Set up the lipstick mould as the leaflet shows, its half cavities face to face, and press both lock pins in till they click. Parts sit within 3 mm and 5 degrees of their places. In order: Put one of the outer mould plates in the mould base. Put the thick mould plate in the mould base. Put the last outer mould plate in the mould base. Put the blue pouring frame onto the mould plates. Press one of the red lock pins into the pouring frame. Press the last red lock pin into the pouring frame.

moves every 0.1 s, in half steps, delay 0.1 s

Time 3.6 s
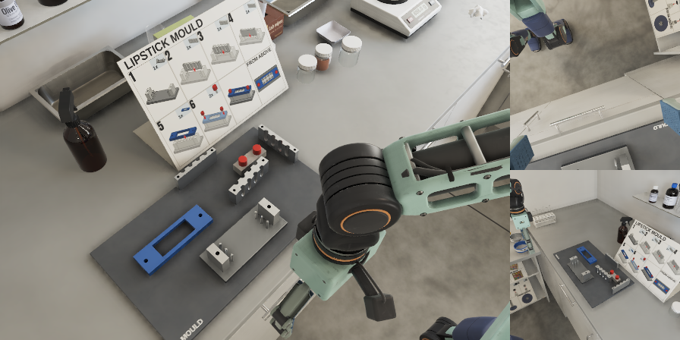C555 R521655299504600498426502433138e604559306

hold
B502502500
B509508500
B517516500
B524523500
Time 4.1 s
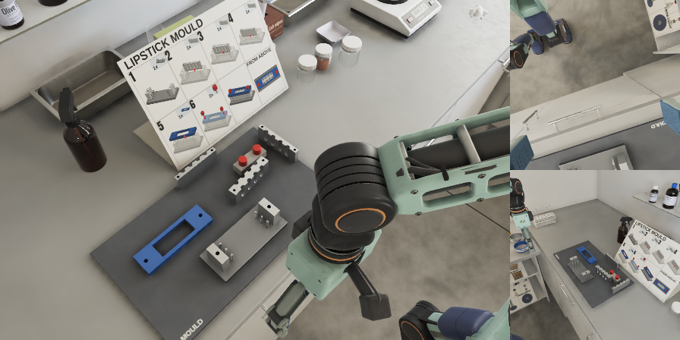C555 R516654300504600499426502433138e599559306

B529528500
B532530500
B533531500
B529528500
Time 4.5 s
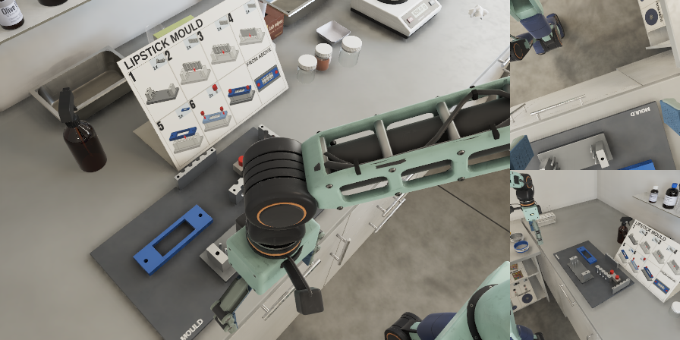C555 R496655302504600499426502433138e580559308

B524524500
B519518500
B511510500
hold
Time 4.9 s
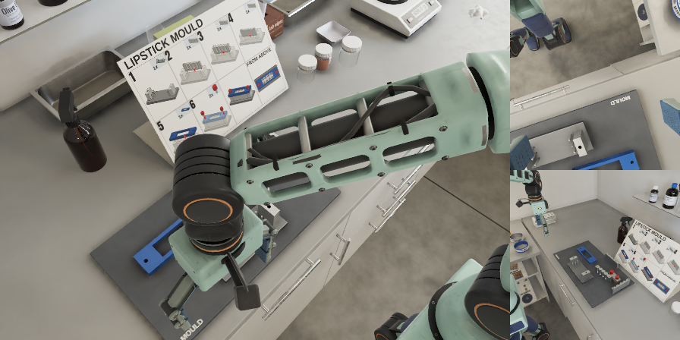C555 R484655302504600498426502433138e568559309

hold
hold
hold
hold
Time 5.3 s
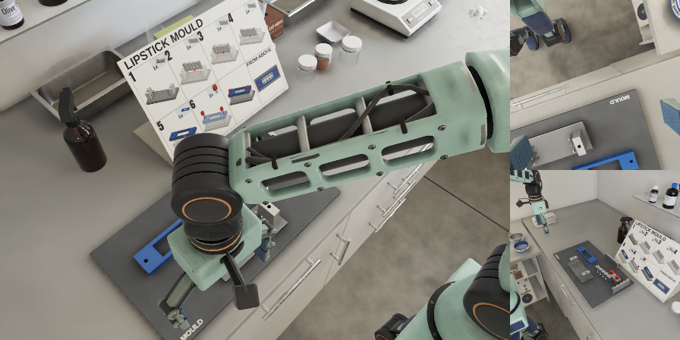C555 R485655302504600499426502433138e569559309

hold
R503506515500500500460
R507512534500500500460
R512520556500498500460
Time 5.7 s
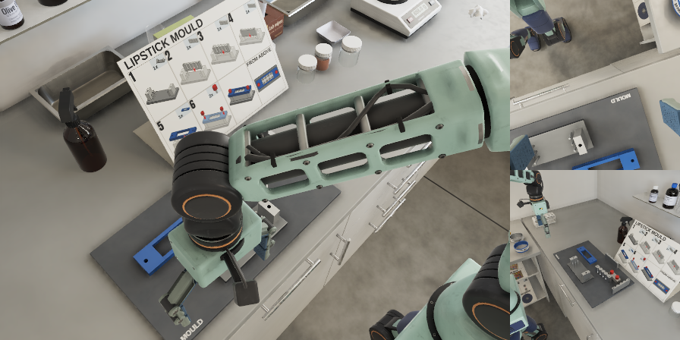C555 R486656306504600499426502433129e569559309

R516526569500498500460
R517532580500498500460
R518532588500498500460
R521532593500498500460
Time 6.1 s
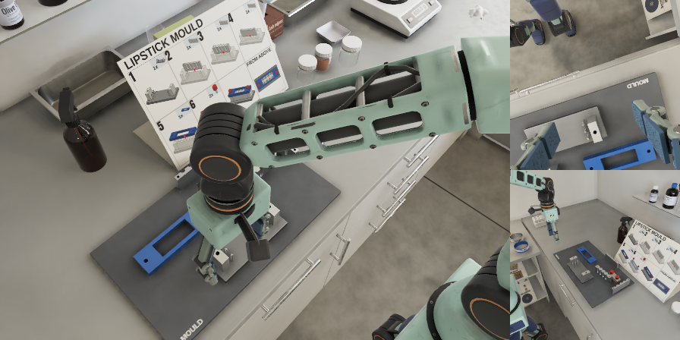C555 R489663323504600498427502432073e569560313

R523532593502498500461
R521530591
R520530588
R519532590500498500500
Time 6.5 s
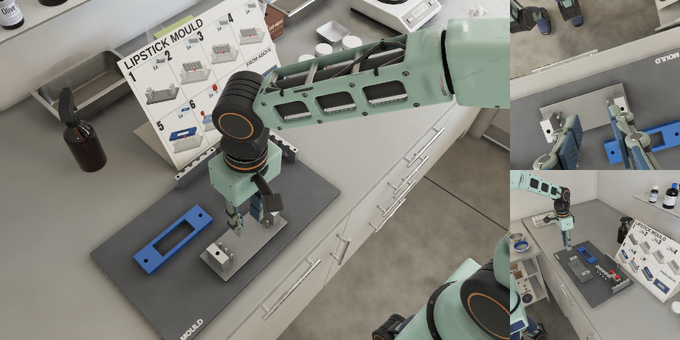C555 R494670344504600498428502431034e568561320

R521532591
R522534589502498500500
R522534589
R519530592502498500500
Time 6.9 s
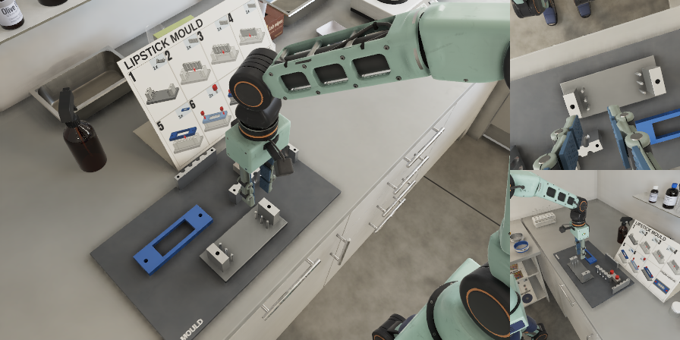C555 R499677364504600498429502430034e566565330

R519528592
R520532595e497528559
R522534595502498500500
R522534595
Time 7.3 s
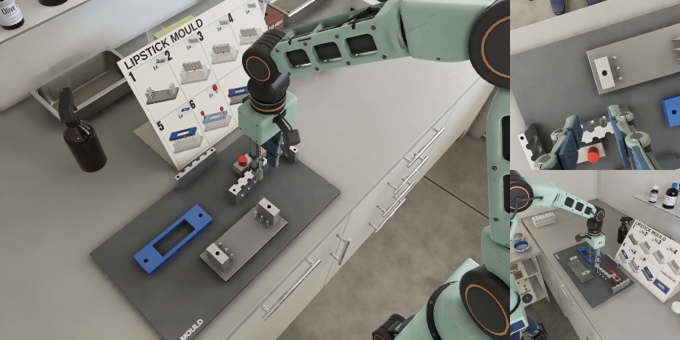C555 R504685388504600498430502429034e565571343

R520530588502498500500
R522532587
R522534585502498500500
R519532582
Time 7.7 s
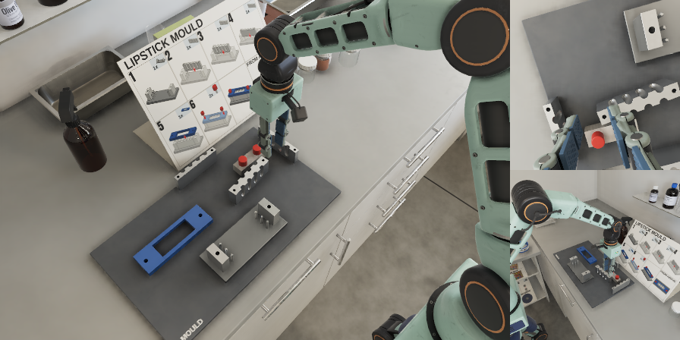C555 R509692405504600498431502428034e564580355

R515526573502498500500
R512518558
R508512541
R504506521
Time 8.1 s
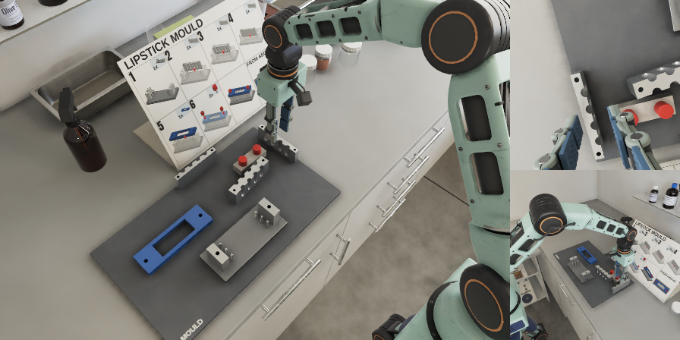C555 R511696418504600498432502427034e564587363

hold
hold
R500500500
hold
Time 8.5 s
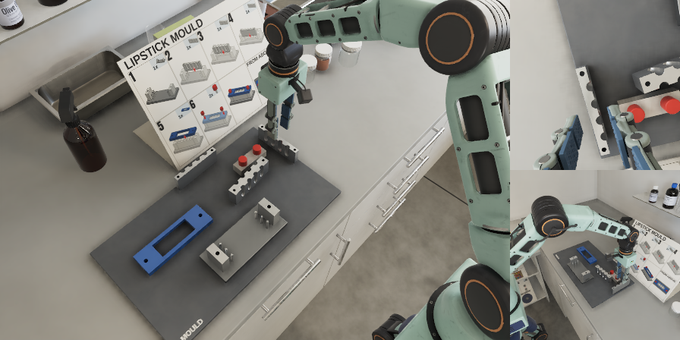C555 R511696419504600499432502427034e564587363

R500508500
R500516502
R500526502
R499534504
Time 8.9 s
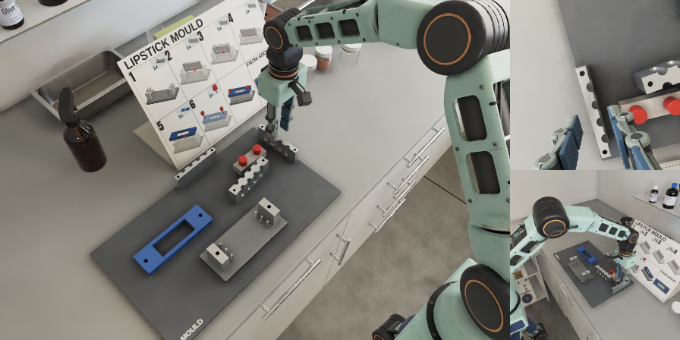C555 R511700419504600499432502427034e563588364

R499538504
R499536504
R500528502
R500518500
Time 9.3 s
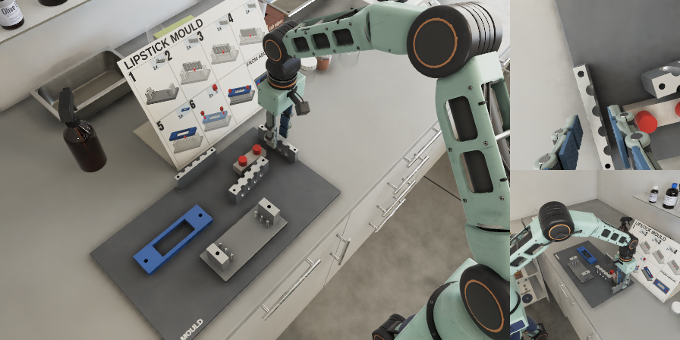C555 R511708420504600499432502427034e562592367

R500510500
hold
hold
hold
R500500500500498500466
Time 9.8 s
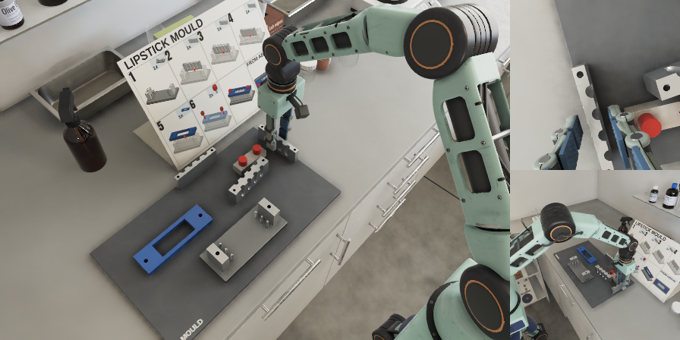C555 R511709420504600499432502427034e561593367

hold
hold
hold
hold
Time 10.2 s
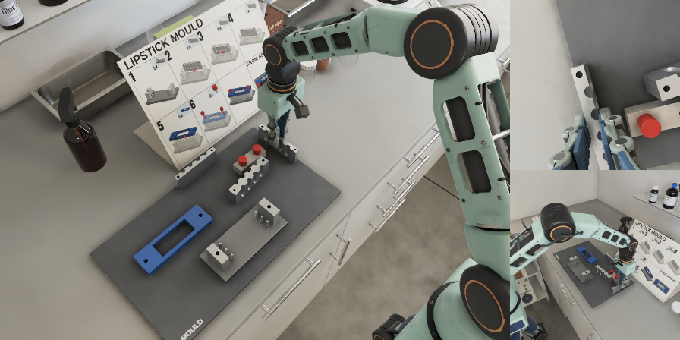C555 R511709420504600499432502426012e561593367

hold
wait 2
R500486500
R500472500
R502454498
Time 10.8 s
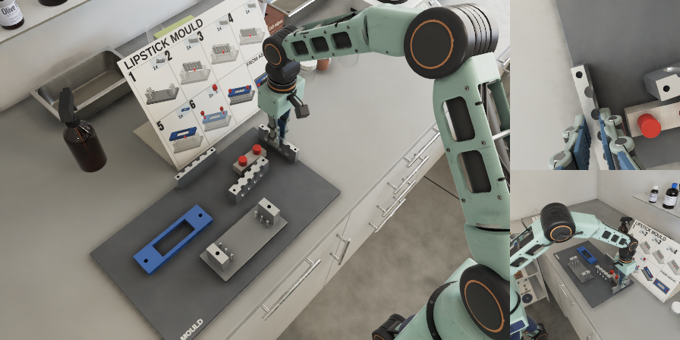C555 R511707420504600499432502426012e562591366

R502442498e515478487
R497432495500498500500
R494432490500492500500
R489448475498482500500
